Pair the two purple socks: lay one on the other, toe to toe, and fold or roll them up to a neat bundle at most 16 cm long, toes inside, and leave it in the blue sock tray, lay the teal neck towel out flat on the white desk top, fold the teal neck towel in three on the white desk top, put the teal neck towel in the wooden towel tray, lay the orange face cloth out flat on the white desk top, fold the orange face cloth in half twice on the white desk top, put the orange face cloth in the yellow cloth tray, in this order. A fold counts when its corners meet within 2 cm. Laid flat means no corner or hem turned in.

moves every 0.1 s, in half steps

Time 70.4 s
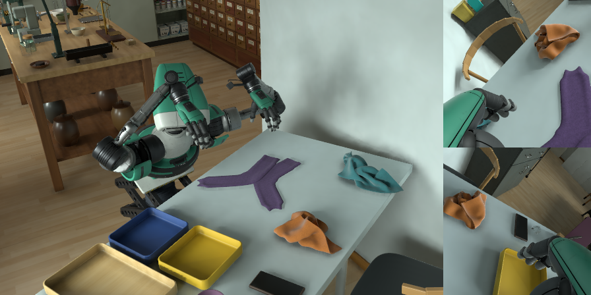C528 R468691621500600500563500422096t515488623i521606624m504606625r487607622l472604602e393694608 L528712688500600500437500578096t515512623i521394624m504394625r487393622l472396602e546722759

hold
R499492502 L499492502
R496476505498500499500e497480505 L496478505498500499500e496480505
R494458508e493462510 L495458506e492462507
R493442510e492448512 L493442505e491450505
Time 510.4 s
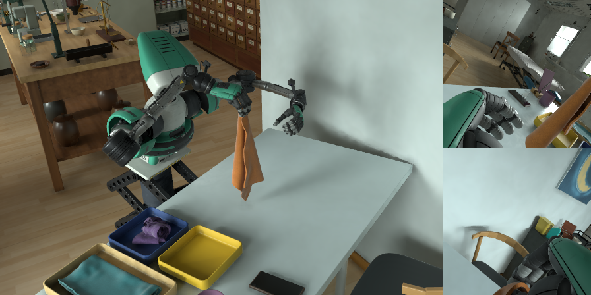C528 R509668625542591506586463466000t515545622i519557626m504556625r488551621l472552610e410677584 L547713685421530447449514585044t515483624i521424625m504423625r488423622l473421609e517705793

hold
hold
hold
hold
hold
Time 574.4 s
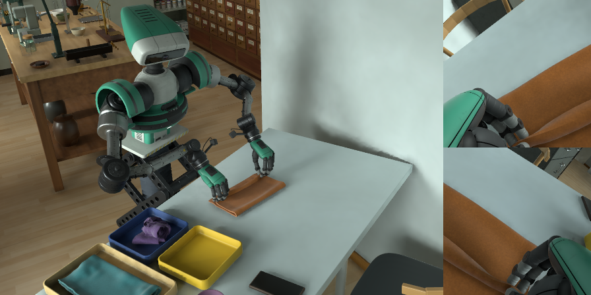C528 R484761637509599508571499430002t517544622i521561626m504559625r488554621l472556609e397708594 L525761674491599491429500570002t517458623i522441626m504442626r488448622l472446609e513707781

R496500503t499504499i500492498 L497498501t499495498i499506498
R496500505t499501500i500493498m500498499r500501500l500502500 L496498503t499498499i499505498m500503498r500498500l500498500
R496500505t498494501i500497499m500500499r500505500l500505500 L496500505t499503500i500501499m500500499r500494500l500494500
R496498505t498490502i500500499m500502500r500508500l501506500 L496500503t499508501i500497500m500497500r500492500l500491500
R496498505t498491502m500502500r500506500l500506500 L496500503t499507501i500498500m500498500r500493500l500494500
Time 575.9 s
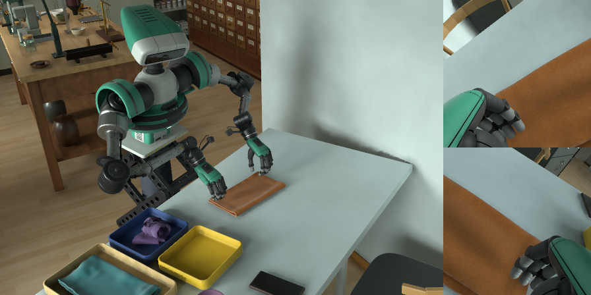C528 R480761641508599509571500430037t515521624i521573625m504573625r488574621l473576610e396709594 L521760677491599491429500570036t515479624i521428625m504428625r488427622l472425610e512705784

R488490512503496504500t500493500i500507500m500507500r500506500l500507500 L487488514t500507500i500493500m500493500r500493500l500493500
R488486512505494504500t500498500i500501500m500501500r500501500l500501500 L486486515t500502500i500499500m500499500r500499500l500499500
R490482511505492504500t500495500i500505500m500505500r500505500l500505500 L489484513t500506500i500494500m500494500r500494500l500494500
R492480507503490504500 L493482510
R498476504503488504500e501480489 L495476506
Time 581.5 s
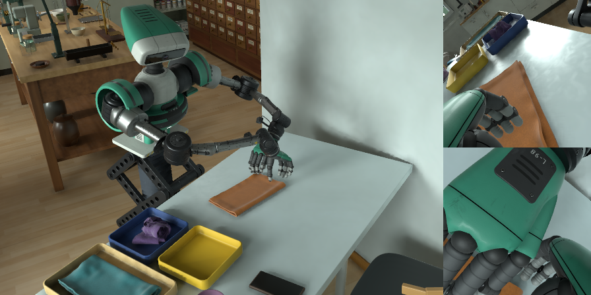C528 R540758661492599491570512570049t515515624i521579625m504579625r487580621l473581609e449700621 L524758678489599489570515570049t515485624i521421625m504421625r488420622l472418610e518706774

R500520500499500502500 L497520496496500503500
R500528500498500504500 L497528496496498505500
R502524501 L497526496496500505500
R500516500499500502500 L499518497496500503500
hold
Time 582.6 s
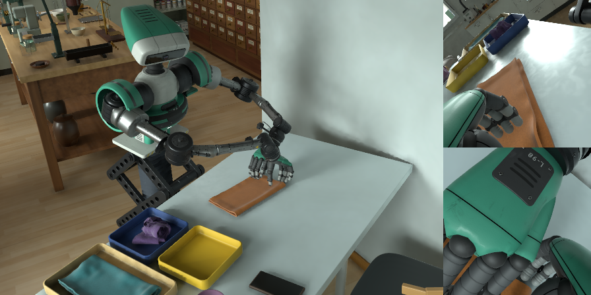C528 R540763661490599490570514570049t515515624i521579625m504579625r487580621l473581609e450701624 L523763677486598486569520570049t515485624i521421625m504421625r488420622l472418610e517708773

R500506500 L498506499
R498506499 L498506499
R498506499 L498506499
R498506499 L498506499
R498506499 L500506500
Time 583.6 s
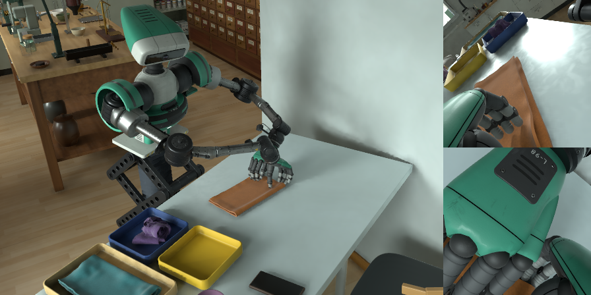C528 R539766661490599490570514570046t515517624i521578625m504579625r487576621l473577609e450703624 L523765676486598486569520570047t515484624i521422625m504422625r488424622l472422610e517709773

R495506493496500505500t502525494i499486498m500492498r500497500l500497500 L495504496497500505500t502477495i500512498m500507498r500504500
R495504493t502525493i499485497m500491498r500497500l500497500 L495502496496500505500t502479495i500512498m500508498r500504500l500503500
R496502494496500503500t501516496i500489498m500492499r500495500l500495500 L495498496t502482495i499512498m500508499r500505500l500505500
R495500496496500503500t500507499i500493499m500494500r500493500l500494500 L495500496496500503500t501490498m500507500r500506500l500506500
R495500497496500503500t499498502i500497501r500493500l500494500 L495502496t500498501i500504500r500506500l500506500
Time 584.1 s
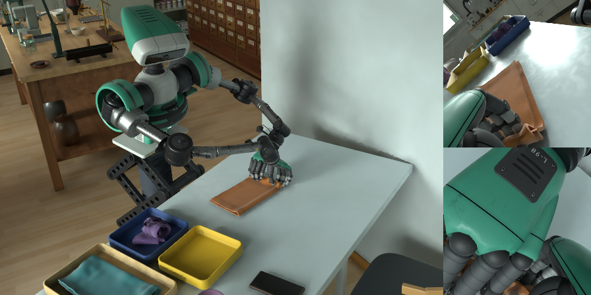C528 R538766659488598487569518570008t518543619i521564623m504568623r488569621l473571609e450702624 L521766675483597483568523569012t516460620i520435624m504431624r488431622l472429610e516710772

R495502496496500505500t499496503m500497501r500494500l500494500 L495504496496500503500t500501501r500505500l500505500
R495504496t498494503i500499501r500496500 L495504496496500503500t500503501i500502500m500503500r500505500l500505500
R495504496496500503500i500499500r500496500l500496500 L495506496496500503500t500502501i500502500m500503500r500504500
R494504495496500503500t499496501m500499500r500496500l500496500 L495506496498500504500t499502501i500500501m500502500
R495504493t499497501m500499500 L495504496498500504500t500496500i500503500m500502500l500502500
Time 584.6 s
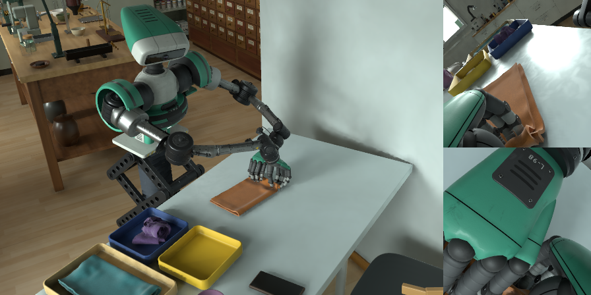C528 R537766659485598484569522569011t516537622i520563624m504565624r487562621l473564609e451702624 L520766674481596481567527569014t516465622i521437624m504435624r488438622l472435610e516711772

R495504493498500504500 L495504496t500492498i500505499m500503500r500502500
R495504493t500504499i500497500m500498500 L494504495t501484494i500509497m500506498l500502500
R495504493t501512496i500493498m500496499 L494504495i500509497r500502500l500502500
R495504493t502519493i500489497m500494499 L494502495t502482493i500511497m501507498r500502500
R496504494t501518492i500489496m500494498r500499500l499499500 Lt502482493
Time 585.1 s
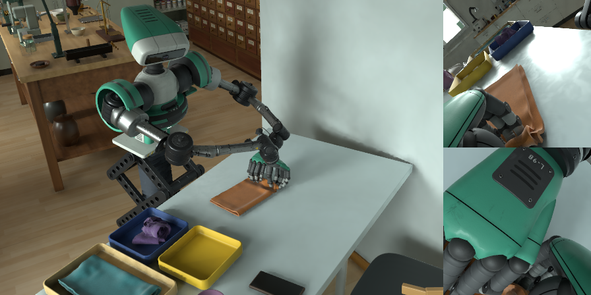C528 R536766657484597484568523569005t517541621i521560624m504561624r487560621l473562609e450701623 L519767673480596480567528569009t516461622i521439624m504436624r488440622l472438610e516712771

R497504496t501517493i500489497r500498500l499498500 L497502496i499511496m501507498
Ri499488496m500495498r500497500 Lt502481492i499512496m500508498r500502500l500502500
Rt501516493l500498500 L498504499
Rt501517492i499487496m500494498r500498500l500498500 L498504499m500508497
R499506497 Lt502480492i500513496m500509497r500502499
hold
Rt502518492m501494498r500499500 Lr500502499l500501500
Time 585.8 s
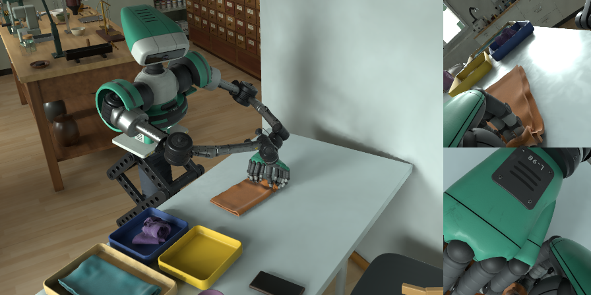C528 R536766657484597484568523569003t516542621i520560624m503560624r487557622l472559609e450702623 L519767673480596480567528568008t517461622i521439625m504437625r487441622l472440610e516712771

Ri500487496r500498500l500499500 L498506499t502479491i499514495m501509497r500503500
Rm501493498 Ll500502500
L500506500m501510497
Rt501519492i499486495l500499500
R497504496t501520491m500493497r500499500 L500504500
Rl500499500
R500506496r500498500 L500506500
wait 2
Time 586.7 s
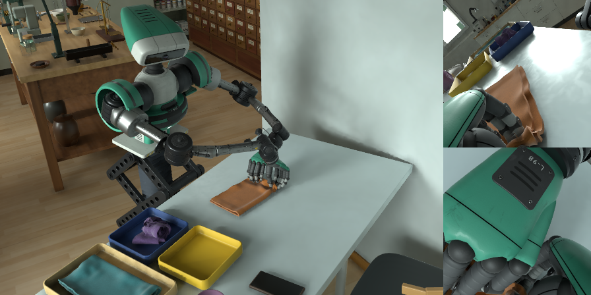C528 R536766657484597484568523569002t516542622i520559625m504560625r487555622l472557609e450702623 L519766673480596480567528568007t517461622i520439625m504438626r487442623l472442610e516712771

R498498495501500498500m501492497 L498500499501500498500
R495492491 L495492496504500497500
R494484490504500497500i500485495l500499500 L492484494504500495500
R492478489504500495500 L488478492505500494500t501479491r500502499
R489476490504500495500 L488476492505500494500
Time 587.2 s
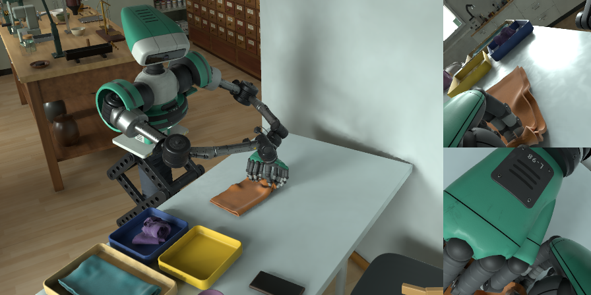C528 R535764656486598486569520570002t517542622i520558625m504560625r487554622l472556609e448702620 L518764672483597482568525569007t517460622i520439625m504438626r487442622l472442610e516711771

R487474489504502495500t501520491 L486474491505500494500i500515495r500503499
R485470486505502494500 L486472489508500493500t501479491
R484466483508500493500 L485468486509500491500m501510496l500501500
R479464479508500493500t501521490i500485494r500499499l500499500 L481464480509500491500
R477462478509500491500 L477464478509500491500
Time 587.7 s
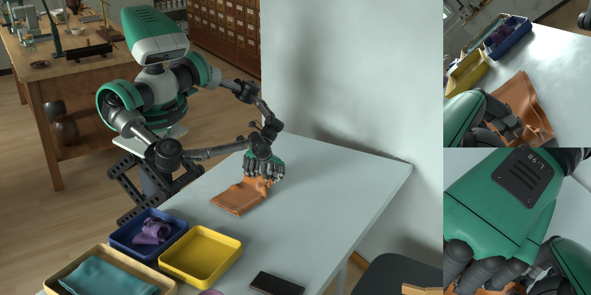C528 R531756653491599491570513570002t517542622i521558625m504560625r487554622l472556609e441701611 L515757668489599489570515570006t518460623i521439625m504439626r487443622l472443610e519709769

R474464476509500491500m500491496 L474468476511500492500t500478490i499515494m500510496
R474468476511500492500 L474470476510500489500
R475474474510500494500 L475476474510500489500
R475478474508500493500 L474480476509500491500
R474482472507502495500e459498471 L472484475508502493500i499515495r500502500l500501500
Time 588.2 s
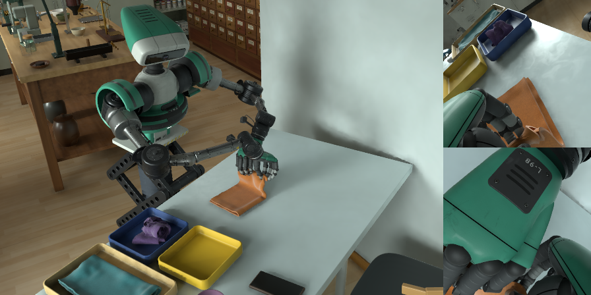C528 R525749647499600498571502571002t517542622i522558625m504560625r487554621l472555609e431702603 L509750663498600497570504571005t518460623i521440625m503440626r487444622l472443610e521708762

R471486473507502495500 L470486474508502493500
R472490471507502495500 L470490474508502493500
R471496473508502493500 L472494475509502491500i500515494m501509496
R472500471508502493500 L472500475509502491500r501502499
R471506473508500493500 L472504475508500493500
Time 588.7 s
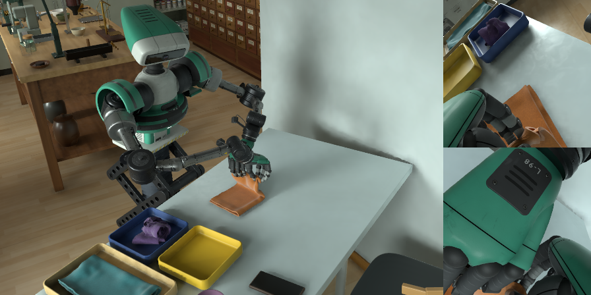C528 R518747640505600504572494569001t517543622i522558625m504560625r487554621l472555609e420703597 L502748657505600505572493569005t518461623i520441625m503440626r487445622l472444610e523708751

R471510473508500493500 L472508475506500492500t500477489
R471512473508500493500 L472512475506500492500e500500462
R474512476508500493500 L473514478506500492500
R478514476505500494500 L476514482505500494500
R481516480504500495500 L478514485504500495500
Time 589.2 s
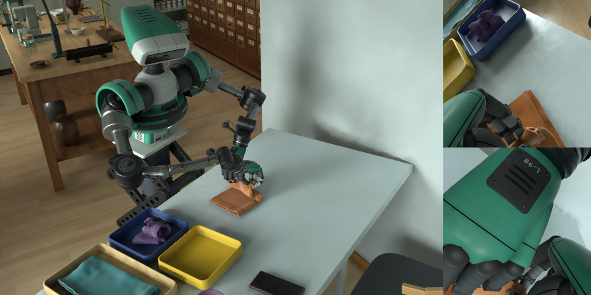C528 R511750634511599511571485569001t518543622i522559625m504560625r487554621l472555609e409706595 L496751651511599510571485569005t519461623i520441625m504441625r488445622l472444610e523709742

R484516483504500495500t501520491 L482514487504500495500
R485516484 L484514488
R487516485504500497500r500499500 L484514488504500497500
R489516486504500497500 L487514489504500497500
R490516488502500496500 L488512492
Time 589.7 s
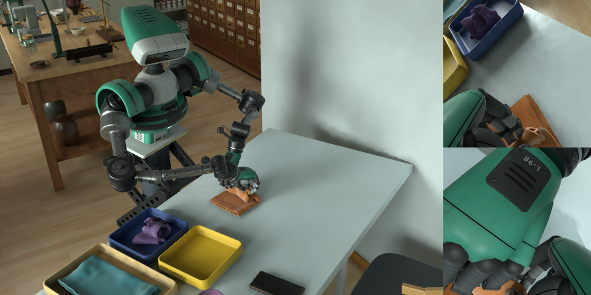C528 R508754631514598514570480568001t518543622i522559625m504560625r487553621l472555609e404708594 L492755648514598514570480568005t519461623i520441625m504441625r488445622l472444610e521710736

R491516491 L490514493501500498500
R493514492501500498500 L491514496501500498500
R496510494 L495508497
hold
hold
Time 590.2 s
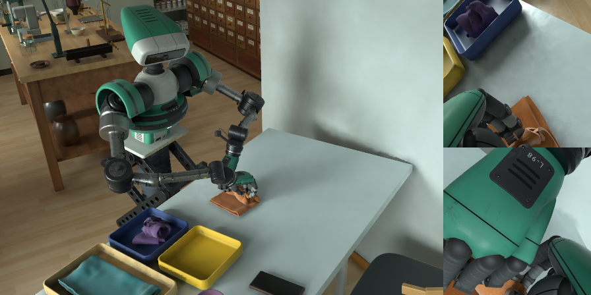C528 R506757629515598515570479568001t518543622i522559626m504560625r487553621l472555609e401709595 L490757646515598515570479568005t519461623i520441625m504441625r488445622l472444610e520711735

hold
R499500497 L496502498
R496502494501502498500 L494502495
R493502492e491494496 L490504493501500498500
R493502492503500499500 L490504493
R493502492503500499500 L490504493503500499500
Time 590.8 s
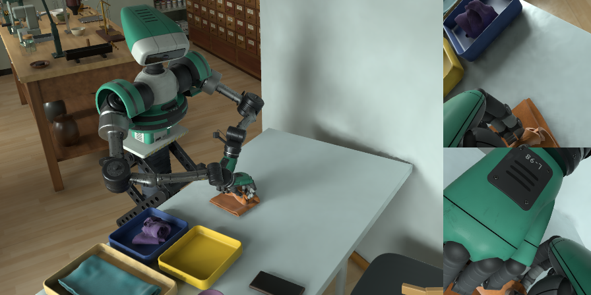C528 R505757628516597516570478568001t518543622i522559626m504560625r487553621l472555609e400708594 L489758645516598515570478568005t519461623i520441625m504441625r488445622l472444610e520711733

R493504492 L492504494503500499500
R493504492501500498500 L492502494
R492502494501500498500 L492502494501500498500
R494502495
hold
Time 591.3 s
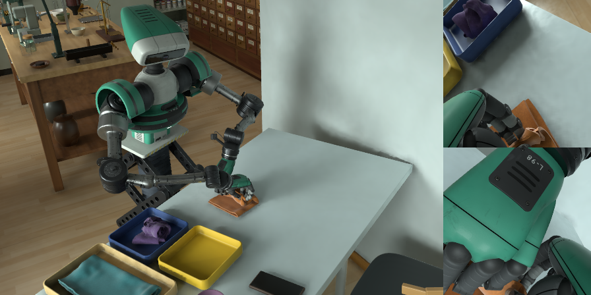C528 R503758627517597516570476568001t518543622i522559626m504560625r487553621l472555609e397708594 L487759643517597517570476568005t519461623i520441625m504441625r488445622l472444610e519712730

hold
hold
L496498498
R499500502501500498500 L495496496
R501502503 L496496494
R499502502 L498496495
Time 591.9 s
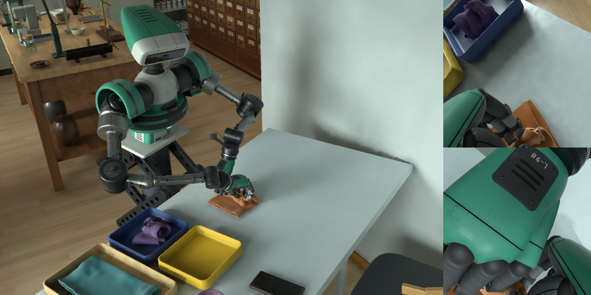C528 R503758627518597517570476567001t518543622i522559626m504560626r487553621l472555609e397709594 L487758642517597517570476568005t519461623i520441625m504441625r488445622l472444610e519711729

R499502502 L496498494
L495498496
R499502502
L498498499
hold
hold
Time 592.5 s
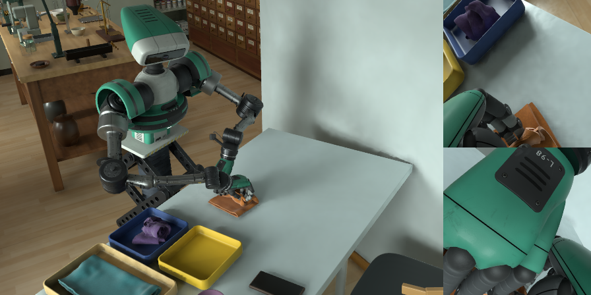C528 R503759627518597517570476567001t518543622i522559626m504560626r487553621l472555609e397709594 L486758642517597517570476568005t519461623i520441625m504441625r488445622l472444610e518711728

hold
Rt500518492i498485495m501491497 Lt499481492i500512496m501507497
R498498499502498501500t499507497i498492497m500495498r500503500l500503501 Lt498484494i500510497m501506498
Rt498494501i499499499m500500499r500507500l499507501 L498498499501500498500t498489496i500508498m501504498r500499500l500498500
R499498497t498491502i500501499m500500499l500507500 Lt497499499i500502499m500501499r500495500l500495500
R498498499t498485502i500506499m500505499r501509500l501507500 L496500498t496508501i500496500m500495500r500492499l499490500
R496498498t498489502i500504500m500503500r500504500l501504500 Lt496506501i500498500m500499500l500494500
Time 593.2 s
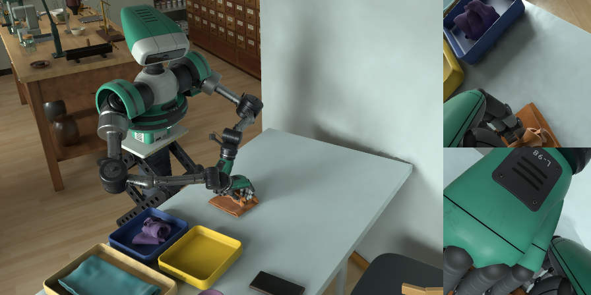C528 R503758627517597518569475568011t516535624i521560625m504561625r487561621l472562609e397709594 L486758641518597517569475568011t518465624i521440625m504439626r488441622l472440610e518711728

Rt499489501i500508501m500507501r500508500l500508500 Lt496511501i500493500m500493500r500491500l501493500
R496498498t500497500i500503500m500503500r500503500l500504500 L498498499t497506500i500497500m500498499r500497500l501497500
R497498496t500495500i500507500m500507500r500508500l500508500 L497498496t499509500i500493500m500493500r500493500l500492500
R495498496t501500500i500501500m500502500r500502500l500502500 L495498496t500501500i500499500m500499500r500499500l500497500
R496500494t500494500i500506500m500506500r500507500l500507500 L495498496t501504500i500494500m500494500r500493500l500493500
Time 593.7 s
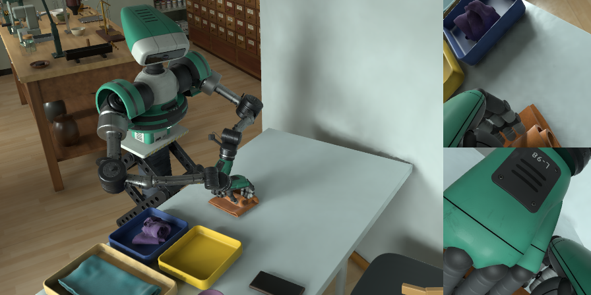C528 R502758626517597518569475568029t515525625i521569625m504569625r487570622l473571609e396709594 L485758641518597517569476568029t514476624i521432625m504432625r488432621l473430610e518711727

R495500496t500498500i500502500m500502500r500502500l500502500 L494498495t501500500i500498500m500498500r500497500l500497500
R495500496t500493500i500507500m500507500r500507500l500507500 L494498495t501507500i500492500m500492500r500492500l500492500
R494498495t500498500i500501500m500502500r500501500l500501500 L494498495t500502500i500498500m500498500r500499500l500498500
R493498492t500494500i500506500m500506500r500506500l500506500 L494498495t500507500i500494500m500494500r500494500l500494500
R493496492t500498500i500501500m500501500r500501500l500502500 L495498493t500501500i500499500m500499500r500499500l500499499
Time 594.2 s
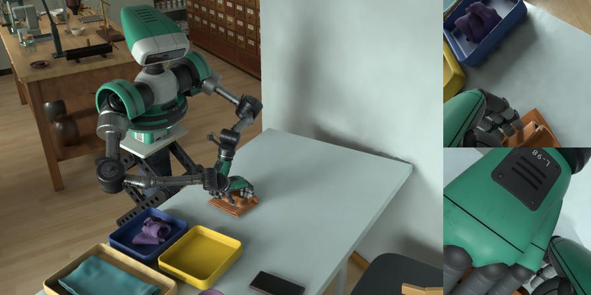C528 R501758624517597518569475568040t515519625i521574625m504575625r487575622l473577610e395708594 L484757639518597517569475568039t515480624i521426625m504426625r488426621l473424610e517711725

R491494491t500495500i500505500m500505500r500505500l500505500 L493496492t500506500i500494500m500494500r500494500l500495499
R489492490t500498500i500501500m500501500r500501500l500501500 L489492490t500501500i500499500m500499500r500499500l500499500
R488490488497500501500t500496500i500504500m500504500r500504500l500503500 L487488489499500502500t500504500i500496500m500496500r500496500l500496500
R487486485t500498500i500502500m500501500r500502500 L486486489t500502500i500499500m500499500r500498500l500498500
R487482485499500502500t500498500i500502500m500502500r500502500l500502500 L486484489t500503500i500497500m500497500r500497500l500497500
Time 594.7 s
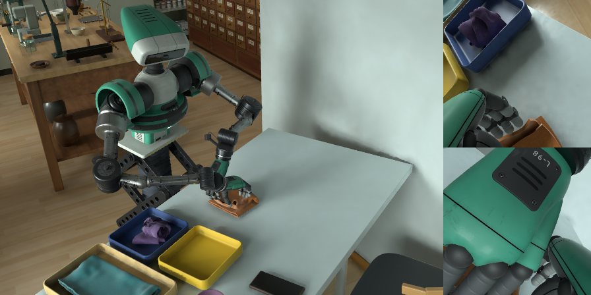C528 R498756622517597517569476568049t515515625i521579625m504579625r487579622l473581610e392707593 L482756637517597517570476568048t515484625i521422625m504422625r488421621l473419609e517711722

R487480485499500502500i500501500 L485482490499500502500
R489476486498500504500 L486478493496500503500l500499500
R491472487 L487476496496498503500
R494466488496500503500 L488470497496498503500l500501500
R495462487496500503500t500501500i500499500m500499500l500499500 L488464497496496503500t500499500i500501500m500501500r500501500l500501500
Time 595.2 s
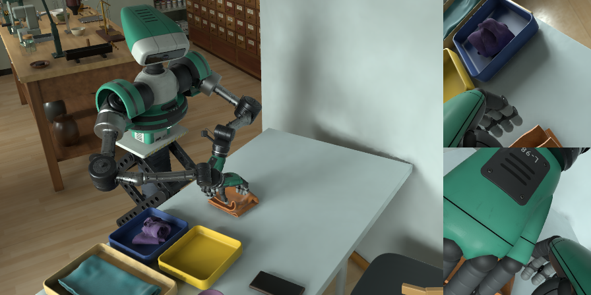C528 R495750618515598515570479568051t515514625i521580625m504580625r487580622l473582610e390703591 L478750635515598515569479569052t515487624i521420625m504419625r488419621l473417609e516710720

R497458483496500505500 L489458499496496505500
R496458485496500505500r500499500 L490458502496496505500
R498470490 L495472502
R499486497499500502500 L497488501
R500498500
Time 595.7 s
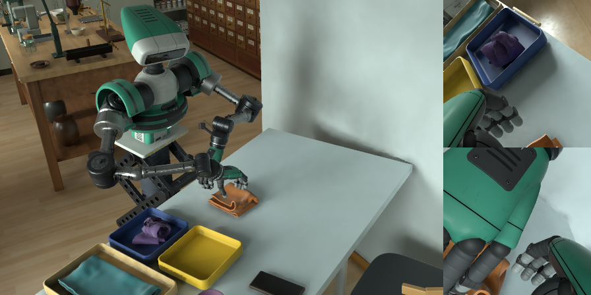C528 R495742615512598512570482569050t515514625i521579625m504579625r487580622l473582610e390700590 L476742635512598512568483571050t515486625i521421625m504420626r488420621l473418609e517709720

hold
hold
R503508508504500495500t500497500i500503500m500503500r500503500l499503500
R504516515509500491500e492508503
R506520519512500488500t500495500i500505500m500505500r500505500l500505500
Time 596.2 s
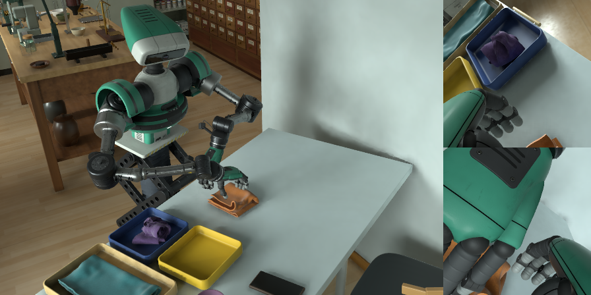C528 R495743616514598515570480568052t515513625i521580625m504580625r487581622l473583610e390701590 L476742635512598513568482571050t515486625i521421625m504420626r488420621l473418609e517709720

R507518517511500486500t500498500i500502500m500502500r500502500l500502500
R507518517511500486500t500495500i500505500m500505500r500505500l501502500
R505520518511500487500t500498500i500502500m500502500r500502500l500501500
R505520518512500488500t500494500i500506500m500506500r500506500l500503499
R505520518512500488500t500497500i500502500m500502500r500502500l500503499
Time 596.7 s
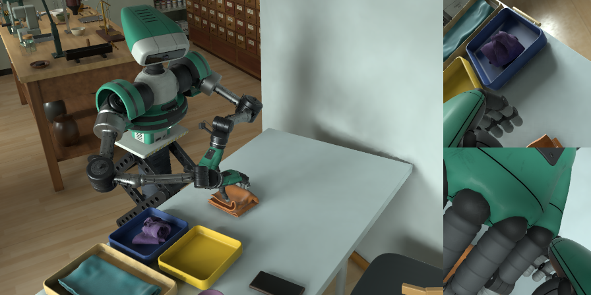C528 R497748621525593525567464565063t515508625i521586625m504586625r487587622l473588609e388706592 L476742635512598513568482571050t515486625i521421625m504420626r488420621l473418609e517709720

R506520516512500488500t500493500i500506500m500506500r500506500l500506498
R504520515511500487500l500503499
R503512512l500503499
R500506504l500502499
Rl500501500
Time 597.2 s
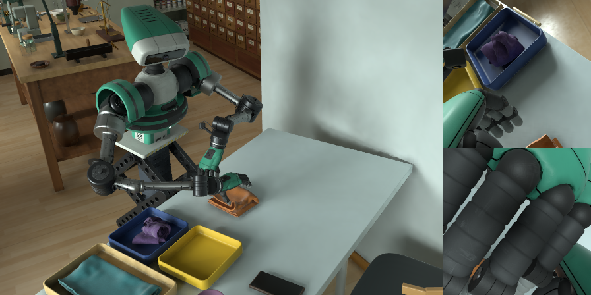C528 R498752625532589532563455563076t515501625i521592625m504592625r487592622l473593608e387711595 L476742635512598513568482571050t515486625i521421625m504420626r488420621l473418609e517709720

Rl500501500
hold
R500500500 L503504504t500495500i500505500m500505500r500505500l500505500
R502502501 L507514508
R503504499503500499500 L513522511i500505500m500505500r500505500l500505500
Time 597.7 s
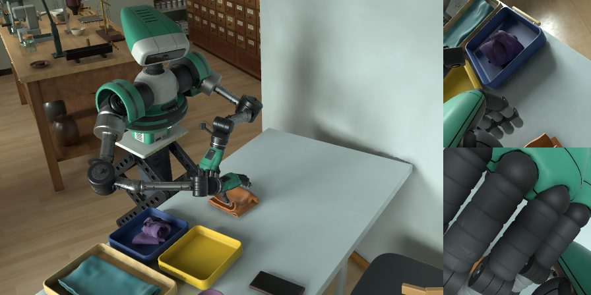C528 R498752624532589531564455563076t514501625i521592625m504592625r487592622l473594607e387711595 L476744636512598513568482571044t515483625i521424625m504424626r488424621l473422609e517709721

R503504499 L514524511t500496500i500505500m500505500r500505500l500505500
R503504499 L513524511499502502500t500496500i500505500m500505500r500505500l500505500e505502518
R502504501 L507524508t500496500i500505500m500505500r500505500l500505500
R500504500 L505524507t500495500
R500504500 L501522503t500496499
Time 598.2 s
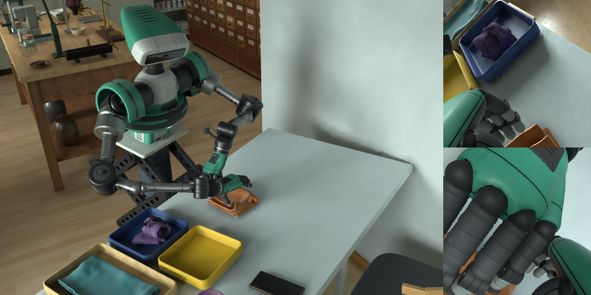C528 R499753624533589533563454562076t514501625i521592625m504592625r487592622l473594607e388712596 L479750638512599512569483570032t515477625i521431625m504431625r488430621l473428609e518711725

R500504500 L502520501t501489498i500506499m500503499l500501500
R500506500 L500520500t500499500i500501500m500501500
R502506501 L499520502
R503504499 L499520502
R503504499 L499518502
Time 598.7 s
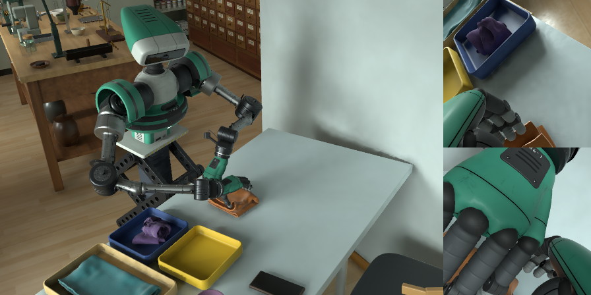C528 R499755624533589533563454562076t514501625i521592625m504592625r487592622l473594607e388712596 L479755638512599512569483570027t515474624i521433625m504432625r488431621l473429609e517713726

R501506498 L499518502i500499500
L500512500
L500506500
L500500500
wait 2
R500502500
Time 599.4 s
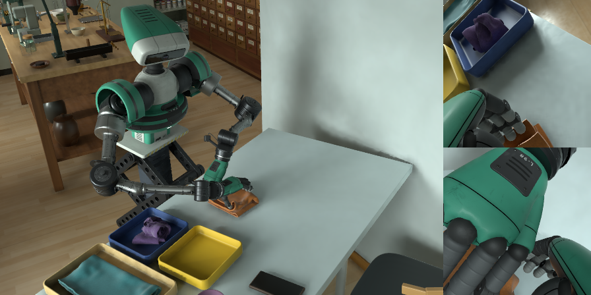C528 R500756624533589533563454562076t514501625i521592625m504592625r487592622l473594607e388713596 L479758638512599512569483570028t515474624i521432625m504432625r488431621l473429609e516714727

R500506500
R500510500
R502510501
R502510501
R499508502
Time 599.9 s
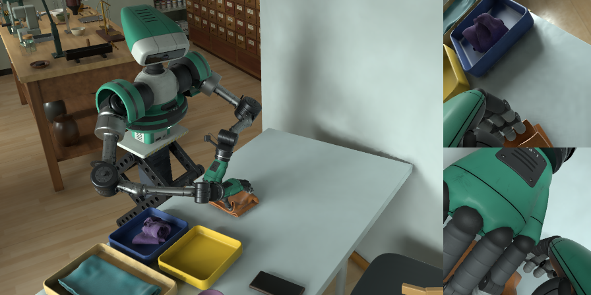C528 R500758624533589533563454562076t515501625i521592625m504592625r487592622l473594607e389714597 L479758638512599512569483570028t515474624i521432625m504432625r488431621l473429609e516714727

R497508501
R498506499
R500506500
R500506500t501500500
R499508502
